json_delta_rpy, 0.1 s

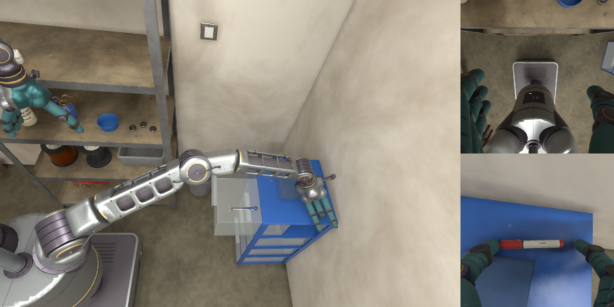R 284 -1244 910, 4 -53 -85, -99 -13 3, 156, tips 0 -94 232, 37 164 207, 0 90 235, -37 155 214. L 452 -24 1184, 0 0 -100, 0 -100 0, 202, tips 0 120 232, 37 -117 234, 0 -117 234, -37 -117 234. Camera -264 -627 2049, 57 -13 -81, -5 -99 13

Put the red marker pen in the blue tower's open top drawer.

{"right": {"position": {"x": -8.3, "y": -0.5, "z": -0.1}}}
